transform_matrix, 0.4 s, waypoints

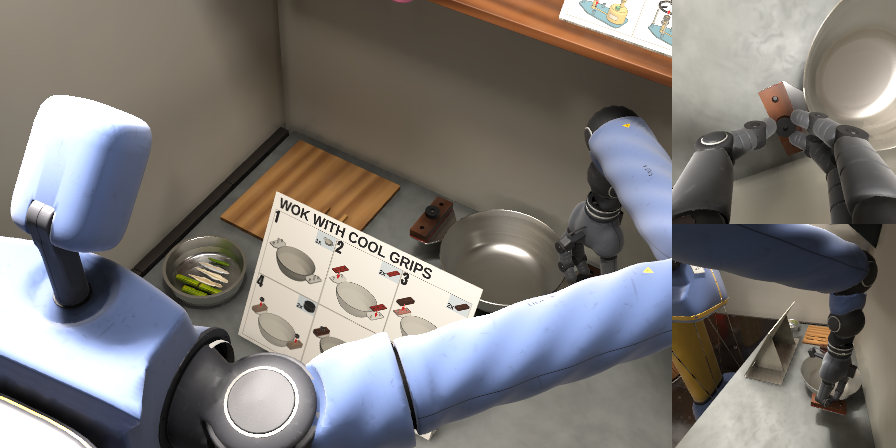R 814 -469 122, 0 0 -100, 56 83 0, 17, tips 0 -21 176, 15 18 178, -15 18 178. Base. Camera -450 -597 1549, 61 31 -73, 44 -90 -1
matrix: -0.828 0.561 0.001 0.814 0.561 0.828 -0.002 -0.469 -0.002 -0.001 -1.000 0.122; gripper: 0.017; thumb: 0.000 -0.021 0.176; index: 0.015 0.018 0.178; middle: -0.015 0.018 0.178
base: 0.000 0.000 0.000

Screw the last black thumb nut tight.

matrix: -0.567 0.824 0.004 0.812 0.824 0.567 -0.003 -0.468 -0.005 0.002 -1.000 0.122; gripper: 0.002; thumb: 0.000 -0.012 0.173; index: 0.015 0.010 0.175; middle: -0.015 0.012 0.176
